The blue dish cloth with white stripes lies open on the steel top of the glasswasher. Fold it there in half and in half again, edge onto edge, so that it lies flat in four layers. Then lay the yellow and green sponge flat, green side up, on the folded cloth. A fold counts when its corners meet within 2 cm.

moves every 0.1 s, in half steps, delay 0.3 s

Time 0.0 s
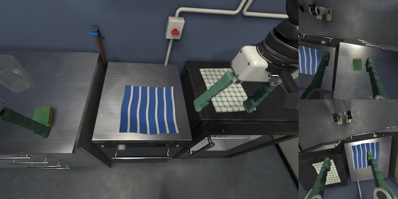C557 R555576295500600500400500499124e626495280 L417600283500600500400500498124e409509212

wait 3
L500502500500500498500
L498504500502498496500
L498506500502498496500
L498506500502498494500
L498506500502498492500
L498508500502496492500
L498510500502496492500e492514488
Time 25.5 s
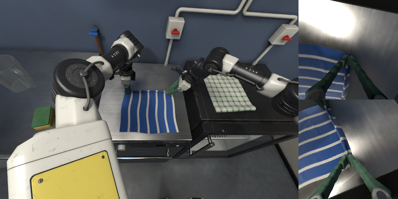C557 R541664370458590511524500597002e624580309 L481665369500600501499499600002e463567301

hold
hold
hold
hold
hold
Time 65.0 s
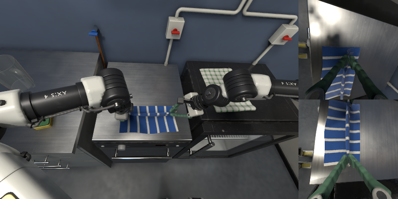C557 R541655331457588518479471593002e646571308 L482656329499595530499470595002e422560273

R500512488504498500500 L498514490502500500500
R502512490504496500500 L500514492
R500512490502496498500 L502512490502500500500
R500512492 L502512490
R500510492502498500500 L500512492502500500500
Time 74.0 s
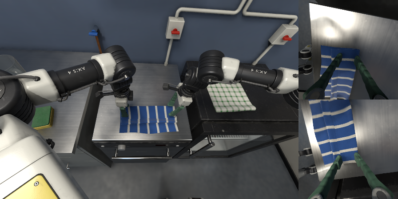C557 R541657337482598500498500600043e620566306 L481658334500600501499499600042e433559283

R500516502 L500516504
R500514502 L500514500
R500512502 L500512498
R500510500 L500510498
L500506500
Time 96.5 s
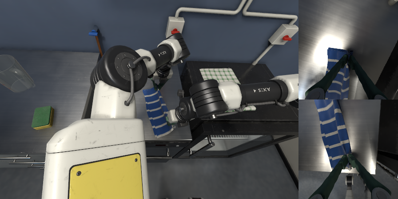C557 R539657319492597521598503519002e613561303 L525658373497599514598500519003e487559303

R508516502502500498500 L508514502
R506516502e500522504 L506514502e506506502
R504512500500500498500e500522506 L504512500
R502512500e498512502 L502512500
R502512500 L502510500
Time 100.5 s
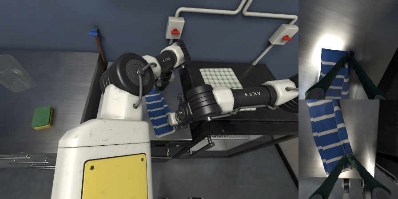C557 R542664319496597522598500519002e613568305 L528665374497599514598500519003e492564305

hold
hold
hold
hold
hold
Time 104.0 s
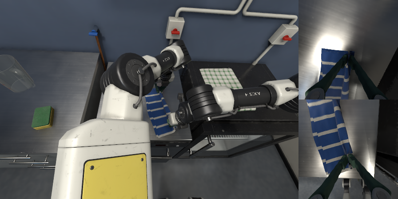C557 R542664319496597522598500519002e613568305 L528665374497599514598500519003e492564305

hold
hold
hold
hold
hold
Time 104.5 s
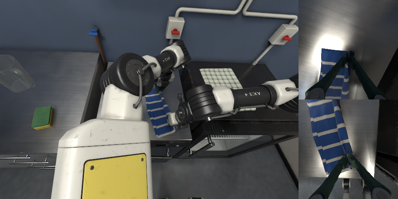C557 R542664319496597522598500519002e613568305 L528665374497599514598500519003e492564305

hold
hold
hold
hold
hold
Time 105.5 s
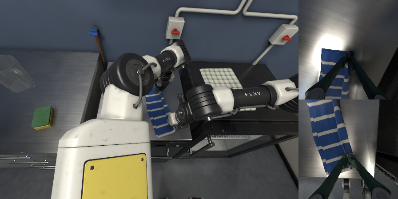C557 R542664319496597522598500519002e613568305 L528665374497599514598500519003e492564305

hold
hold
hold
hold
hold
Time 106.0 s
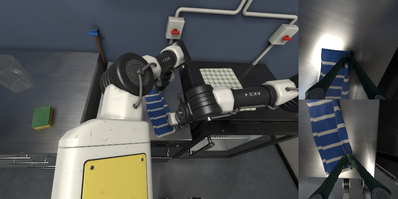C557 R542664319496597522598500519002e613568305 L528665374497599514598500519003e492564305

hold
hold
hold
hold
hold
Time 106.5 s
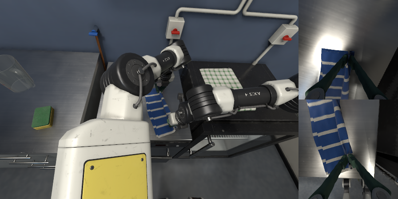C557 R542664319496597522598500519002e613568305 L528665374497599514598500519003e492564305

hold
hold
hold
hold
hold
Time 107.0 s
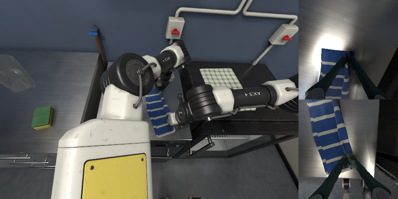C557 R542664319496597522598500519002e613568305 L528665374497599514598500519003e492564305

hold
hold
hold
hold
R504504500500500500506 L502502500500500500515
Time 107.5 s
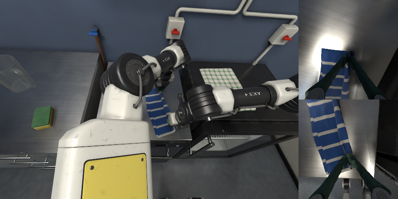C557 R542664319496597522598500519002e613568305 L528665374497599514598500519003e492564305

R506504500500500500508e504490500 L504502500500500500508
R506504502e504488500 L506502500
R506504502500500500512 L506502502500500500512
R506502502 L506500500
R506502502500500500504 L508502502500500500514
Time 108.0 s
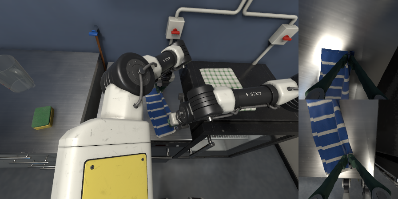C557 R543664319496597522598500519006e614567305 L528664374497599514598500519003e492564305

R506502502e506492500 L508502502
R506502502500500500504e504486498 L506502500500500500505
R506502502 L506502500
R506502502498500500505 L506504504500500500504
Re506492500
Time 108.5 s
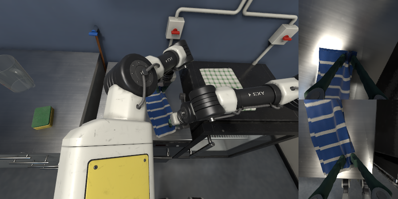C557 R544664320496597522598500519021e615566305 L530664374497599514598500519021e494564305

R506502502500500500504e504486498 L504504502500500500505
R506502502e504486498 L506504502
R506502502500500500504 L506506500500500500504
R506500502 L506506500
R506500502500500500504e504488498 L506506502498500500505
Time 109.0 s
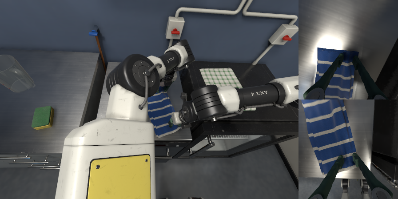C557 R546664320496598522598500519031e616563304 L531664375497599514598500519032e495564305

R506500502e506486498 L506506502
R506502502500500500505e502494498 L506504502500500500504
R504502502e502492498 L506504500
R504500502e504488498 L506504500
Re502490498
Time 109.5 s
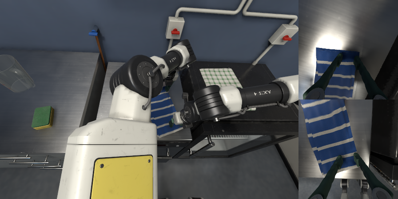C557 R547664320496598522598500519040e617561304 L533664375497599514598500519042e497565305

R502498500 L502502502
R500492500 L500496502
R500486502 L500488502
R500480500e504480494 L500478502
R500476498e502470490 L500474500
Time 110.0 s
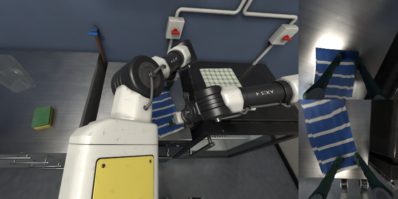C557 R548663320496598522598500519043e617558303 L534664375497599514598500519043e498565305

R500474498 L500474498
R500478500 L500476500
R500488502
hold
L500500500
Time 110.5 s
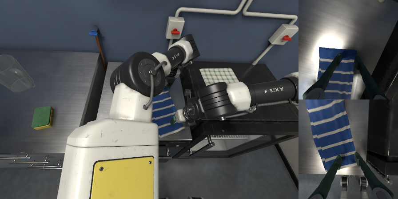C557 R548657320496598522598500519043e618553302 L534658375497599514598500519044e498562304

hold
R500500500500498500507 L500500500500498500506
R500500504500488502500 L496500496498488498500
R502500508502476504500 L492498494498476496500
R502498510502470504500 L488498492496470494500
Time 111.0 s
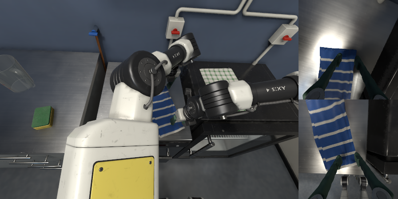C557 R548656320496598522598500519043e618552301 L534657375497599514598500519044e498561304

R500496512502470504500 L488498490496470494500
R498496512502470504500 L488498488496472494500
R500498512502470504500 L488498486496472494500
R500498512502470504500 L488498484496470494500
R498496514502470504500 L488498484496470494500
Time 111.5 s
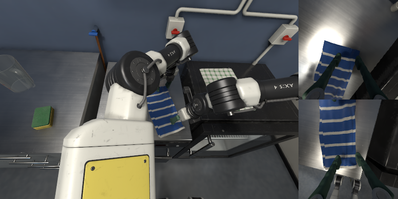C557 R548656323488597521591502542050e624552302 L531656373499599511591497542050e495562304

R498496516502470504500e526496500 L486496484496472494500
R500498516502472504500e526496500 L484496482496470494500e470490496
R498498516502472504500 L486498480496470494500e470484494
R498500518502470506500 L488498478496472494500e466492496
R498500520502470506500 L488498476494472494500e462500498
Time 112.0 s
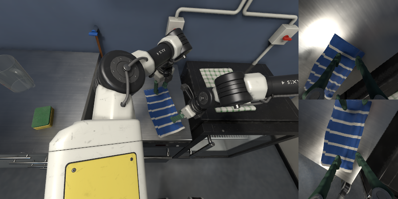C557 R548655327479596518575504566050e631552303 L528656369502600508575493566050e487563304

R496498520502470504500 L488498476494470492500e460502496
R496498518502472504500 L488500476496470494500e462494492
R496498518504472504500 L488496476496472494500e466488490
R498500518504470504500 L492498474496472494500e464496492
R496498520502470504500 L492498476496470494500
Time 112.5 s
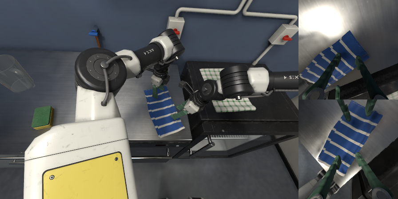C557 R547654332470595513553505585050e636553304 L524655362507600505553492585050e476561303

R494502518502470504500 L492506472494470494500
R492504520502470504500 L494504472496472492500
R494504518502472504500 L494502472496472494500
R492504516502472504500 L496502472496470494500
R494506516502470504500 L498504474494470494500
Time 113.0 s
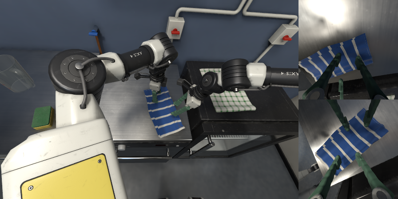C557 R546654337464593506526504596050e638554304 L522655355511599505526493596050e466560300

R492508516502470504500 L498506476494472494500
R492510516502472504500 L498506476496472494500
R492510514502472504500 L498508476496470494500
R492510510504470504500 L500508478496470492500e470510490
R494512508504472504500 L500510478496472494500
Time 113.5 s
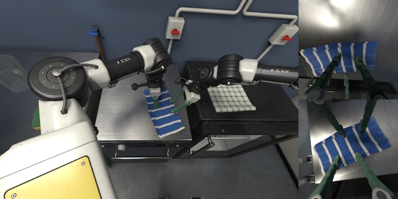C557 R543656342461592496498503600050e635557305 L522656348515599505498496600050e457564298

R496512508502478502500 L500510482496480496500
R498512506500486502500 L502512484498488496500
R498512506500494502500 L502514486498494498500
R498512504 L500514490
R498512502 L500514492500500500500
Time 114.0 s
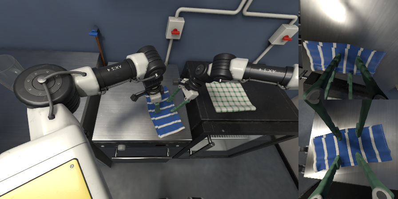C557 R542659344460591488473501596050e629560306 L522659342519598506474499597050e450568296

R498512502 L500514492
R498512500 L500514496
R498510500 L502514500
R500506502 L502508500
hold
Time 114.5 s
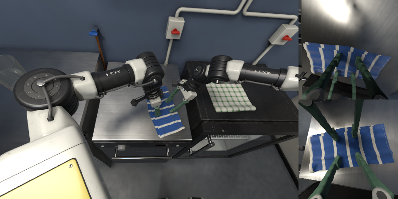C557 R541663345459591488472500596050e628563306 L522663339520598506472500596050e448570295

hold
hold
hold
hold
hold
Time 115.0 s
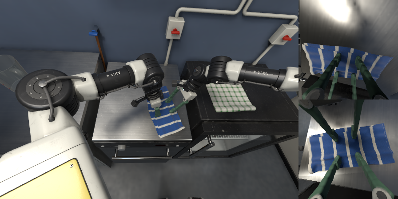C557 R541663345459590488472500596050e627563306 L522664339520598506472500596050e448571296

hold
hold
hold
hold
hold
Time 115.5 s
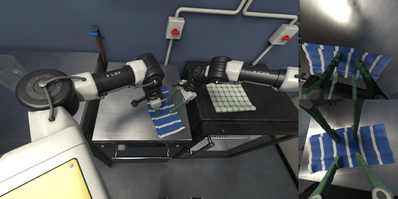C557 R541663345459590488472500596050e627563306 L522664339520598506472500596050e448571296

hold
hold
hold
hold
hold
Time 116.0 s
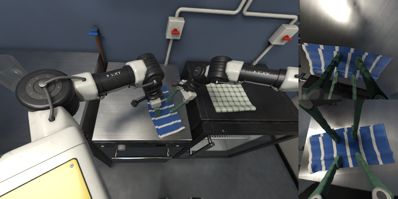C557 R541663345459590488472500596050e627563306 L522664339520598506472500596050e448571296

hold
hold
hold
hold
hold
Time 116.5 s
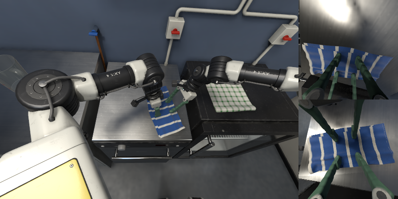C557 R541663345459590488472500596050e627563306 L522664339520598506472500596050e448571296

hold
hold
hold
hold
hold
